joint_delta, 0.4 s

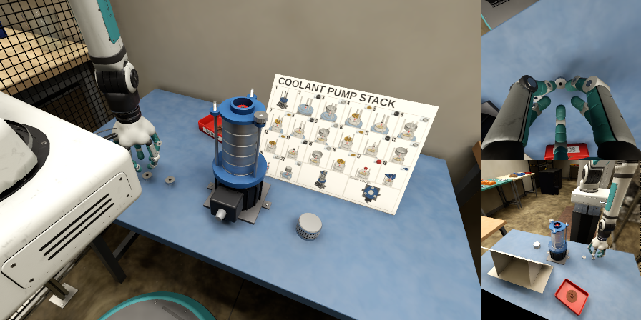R joints -30 47 127 1 6 10, 380 183 71, 0 0 -100, 95 32 0, 36, tips 0 -26 146, 25 -9 146, 16 21 146, -16 21 146, -25 -8 146. Torso joints 804. Base. Camera 34 -304 584, 66 33 -68, 48 -88 3

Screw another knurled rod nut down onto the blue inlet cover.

R501516491501494498500t500500500i500500500m500500500r501500500l500500500 B500500500
